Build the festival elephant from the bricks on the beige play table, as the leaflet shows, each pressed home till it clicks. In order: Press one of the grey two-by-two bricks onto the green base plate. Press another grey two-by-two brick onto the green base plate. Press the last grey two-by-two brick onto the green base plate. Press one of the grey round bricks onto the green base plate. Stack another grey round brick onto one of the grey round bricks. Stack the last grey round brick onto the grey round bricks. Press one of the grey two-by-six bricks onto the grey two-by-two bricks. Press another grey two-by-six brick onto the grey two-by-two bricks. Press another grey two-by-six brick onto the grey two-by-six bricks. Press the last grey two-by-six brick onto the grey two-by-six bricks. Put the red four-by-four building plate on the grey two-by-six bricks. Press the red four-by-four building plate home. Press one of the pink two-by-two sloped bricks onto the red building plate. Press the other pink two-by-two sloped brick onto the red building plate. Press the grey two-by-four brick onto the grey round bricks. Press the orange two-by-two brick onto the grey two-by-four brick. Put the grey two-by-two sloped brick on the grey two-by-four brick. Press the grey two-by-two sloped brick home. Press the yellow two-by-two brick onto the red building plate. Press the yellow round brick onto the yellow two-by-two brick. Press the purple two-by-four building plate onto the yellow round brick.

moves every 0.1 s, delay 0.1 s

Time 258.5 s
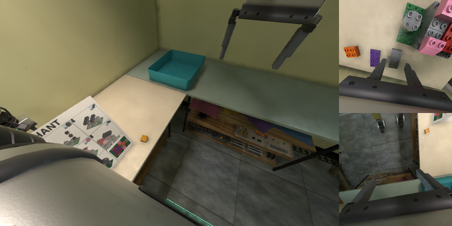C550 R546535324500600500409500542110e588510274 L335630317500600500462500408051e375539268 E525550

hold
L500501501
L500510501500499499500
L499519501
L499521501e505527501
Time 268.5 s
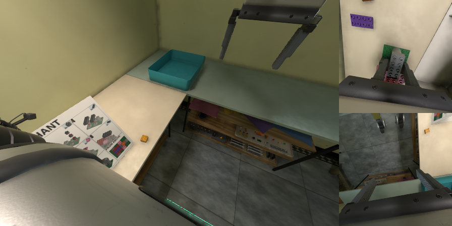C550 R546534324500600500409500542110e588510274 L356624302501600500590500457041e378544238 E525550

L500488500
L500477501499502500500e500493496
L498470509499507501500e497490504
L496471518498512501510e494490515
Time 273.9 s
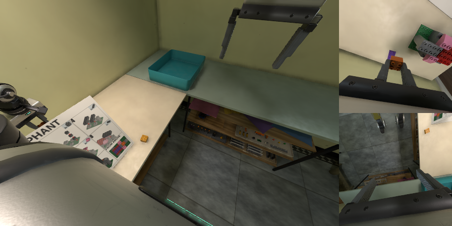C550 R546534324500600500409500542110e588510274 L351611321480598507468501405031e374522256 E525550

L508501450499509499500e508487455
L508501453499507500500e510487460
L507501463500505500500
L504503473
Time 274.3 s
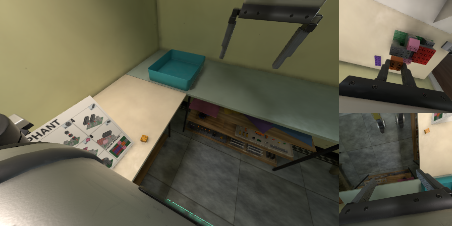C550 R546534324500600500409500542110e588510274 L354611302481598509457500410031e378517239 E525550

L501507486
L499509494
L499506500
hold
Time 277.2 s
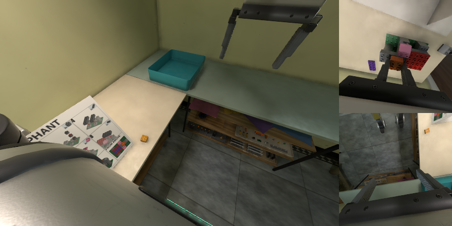C550 R546534324500600500409500542110e588510274 L354617299481598509456500410031e378518239 E525550

L499500499
L499502499
L499502500e500503498
L500502500
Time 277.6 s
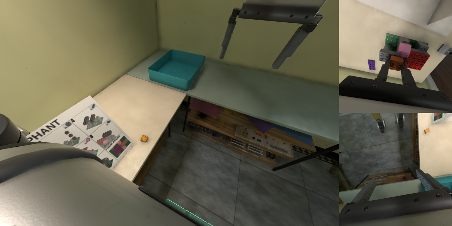C550 R546534324500600500409500542110e588510274 L353617298481598510457501410031e378518238 E525550

hold
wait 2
L500501500
L501500500499500500500
L501500501
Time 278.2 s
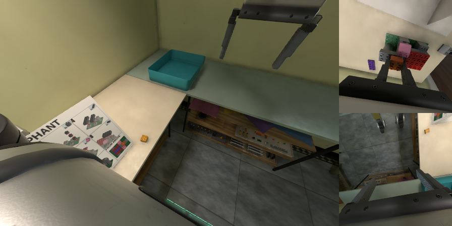C550 R546534324500600500409500542110e588510274 L354617298481598509457500410031e378519238 E525550

hold
L500501501
L500502500
hold
L501502501
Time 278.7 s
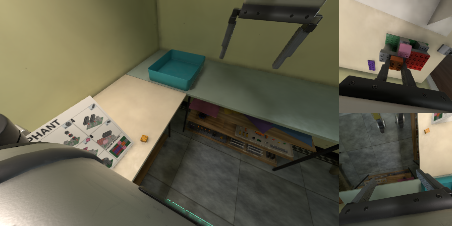C550 R546534324500600500409500542110e588510274 L354617299481598509457500410031e378519239 E525550

hold
hold
hold
L501506501
L501509501501501499500
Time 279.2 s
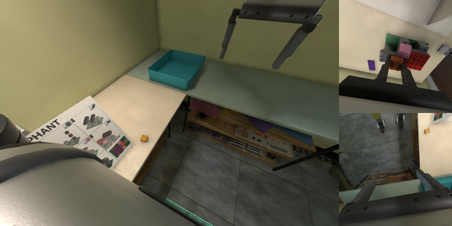C550 R546534324500600500409500542110e588510274 L354618299481598509457500410031e377519239 E525550

L501509501
hold
hold
L501504501
L501502501500501499514
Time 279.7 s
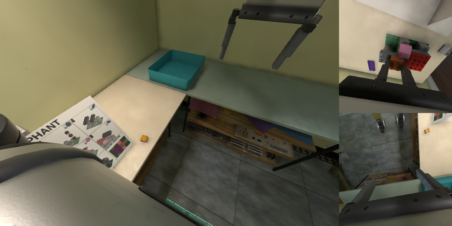C550 R546534324500600500409500542110e588510274 L353618299481598509457500410031e377519239 E525550

L501501501500501499510
hold
hold
L500498500
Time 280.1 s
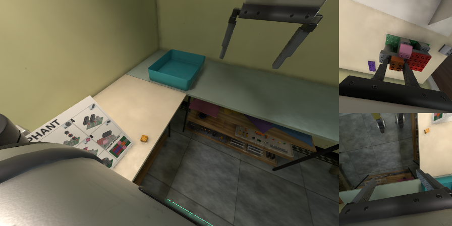C550 R546534324500600500409500542110e588510274 L354618299482598509456500410041e378519239 E525550

L500489500
L500481498500499500500
L497482491500495500500
L495488484500490499510e505484496
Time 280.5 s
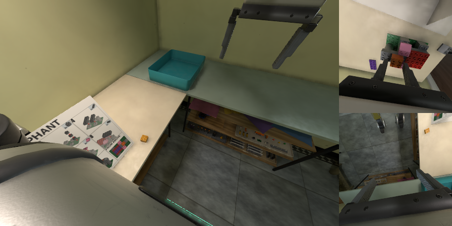C550 R546534324500600500409500542110e588510274 L354613298482598509457501410041e379516237 E525550

L495494482499485498500e504480502
L496497485499482498500e502484507
L496499487499481498500e502486506
L496499487500481498500e502486509
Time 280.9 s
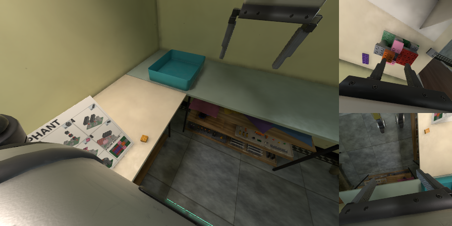C550 R546534324500600500409500542110e588510274 L352610291483598504479500402051e380508238 E525550

L496500487500482498500
L497501487500482498500
L497501487500481498500
L497500487500481498500e501491507
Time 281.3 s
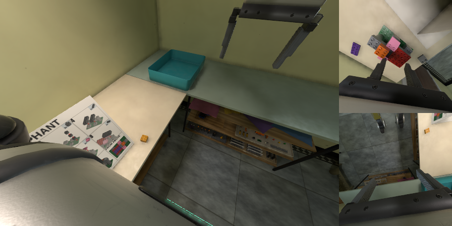C550 R546534324500600500409500542110e588510274 L351610286485599500506501400051e381505239 E525550

L498500488500481498500e501490507
L497500488500481498500
L497501488501482497500e501498500
L497502487501482497500e501494505
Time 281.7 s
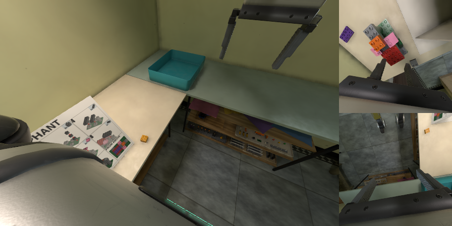C550 R546535324500600500409500542110e588510274 L349611281489599496534500406051e381503241 E525550

L497503488501481498500
L497504489501481499500
L498505490501482498500
L497505491501481498500
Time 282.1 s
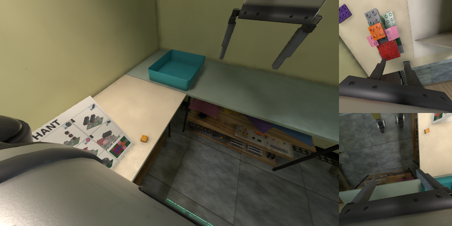C550 R546535324500600500409500542110e588510274 L348612276493600496558500419051e381503241 E525550

L498506491501481498500
L499508491501481499500
L499509491502482499500
L498509492502482499500
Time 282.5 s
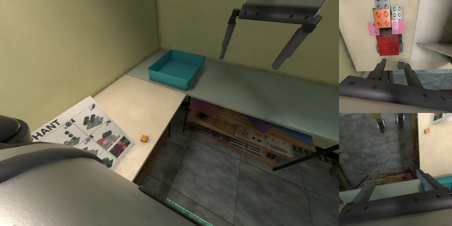C550 R546535324500600500409500542110e588510274 L348615272497600496579500438051e381504241 E525550

L497508491502481499500
L497509492502481499500
L497510491502482499500
L498511491502484499500
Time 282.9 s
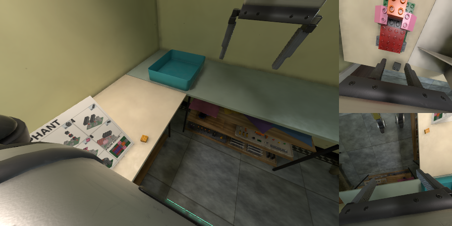C550 R546535324500600500409500542110e588510274 L346619268499600499593500462051e380507240 E525550

L497511490501488500500
L497511491501492500500
L498508494
L499503497500499500500
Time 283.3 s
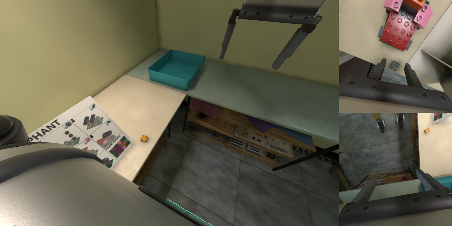C550 R546535324500600500409500542110e588510274 L345624264500600501598500478051e380511238 E525550

hold
hold
B499500500
B493500501
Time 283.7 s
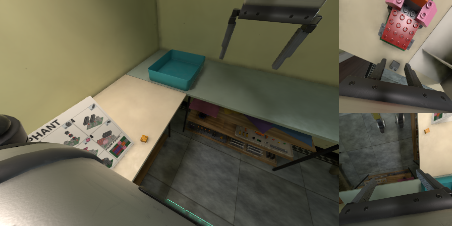C550 R546535324500600500409500542110e588510274 L345624264500600500598500478051e379511238 E525550

B482500504
L500500499 B469500507
B457500510
B447499512
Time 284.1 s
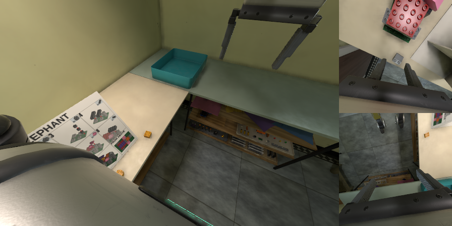C550 R546535324500600500409500542110e588510273 L345624264500600500598500478051e379511238 E525550

B440499513
B436499514
B435499515
B436499514
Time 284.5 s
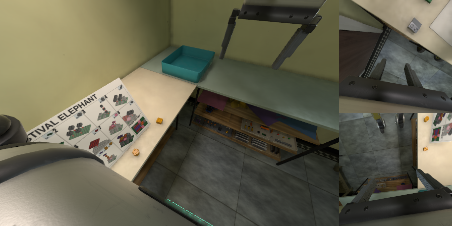C550 R546535324500600500409500542110e588510274 L345624264500600500598500478051e380511238 E525550

B441499513
B448500512
B457500510
B468500507
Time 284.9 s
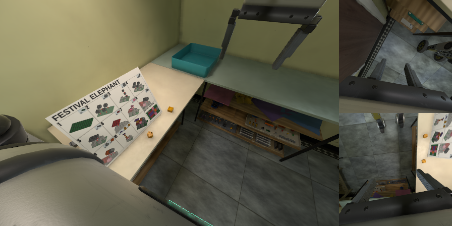C550 R546534324500600500409500542110e588510274 L345624264500600501598500478051e380511239 E525550

B481500504
B494500500
B500500490
B501500476
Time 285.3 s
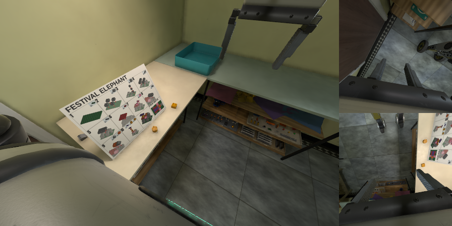C550 R546535323500600500409500542110e588510274 L345624264500600500598500478051e380511238 E525550

L500500501 B500500460
B500500447
R501500500 L501500501 B500500437
L501500501 B499500430
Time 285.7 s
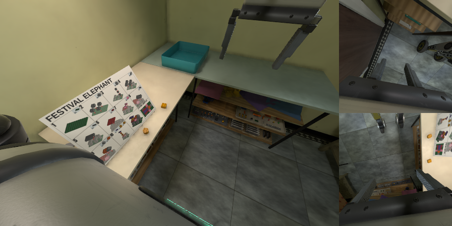C550 R546535323500600500409500542110e588510274 L345624264500600500598500478051e380511239 E525550

R501500499 B499500427
L500500500 B500500428
B500500433
B500500441
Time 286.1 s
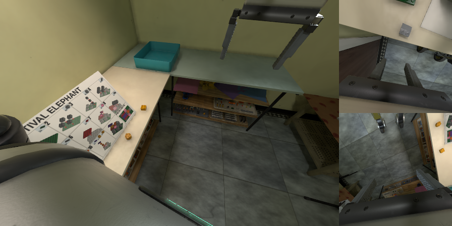C550 R546535323500600500409500542110e588510273 L345624265500600500598500478051e379511239 E525550

B500500452
B500500465
R499500501 L500500499 B500500480
L499500499
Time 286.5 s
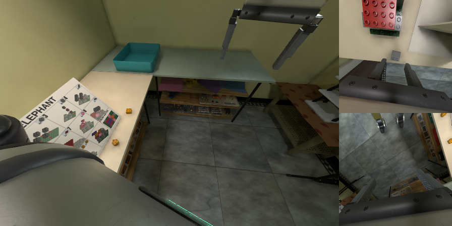C550 R546535323500600500409500542110e588510274 L345624264500600500598500478051e379511239 E525550

L499500498
R499500500
hold
hold
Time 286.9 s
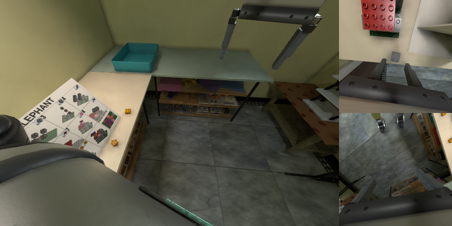C550 R546535324500600500409500542110e588510274 L345624264500600500598500478051e380511238 E525550

L500507498
L499514496500499500500
L499514497
L499509498
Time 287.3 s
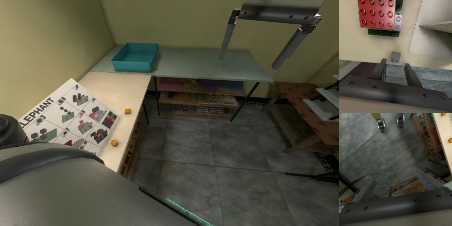C550 R546535324500600500409500542110e588510274 L345628263500600500598500479051e379514239 E525550

hold
L500501499
hold
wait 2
L501509500
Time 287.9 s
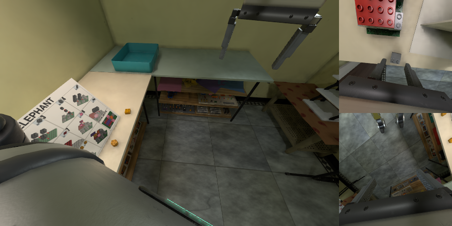C550 R546535324500600500409500542110e588510274 L345629263500600500598500479051e378515239 E525550

L501519500499499500500
L500523500
L499520500
L499513500
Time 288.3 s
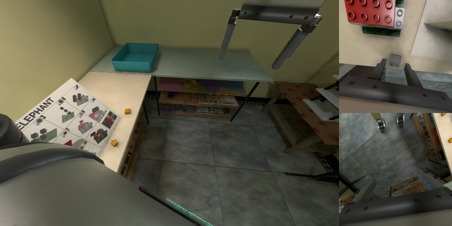C550 R546535323500600500409500542110e588510274 L345637262500600499598500480051e377521241 E525550

L500507500
L500502499
hold
L500500500500500500460
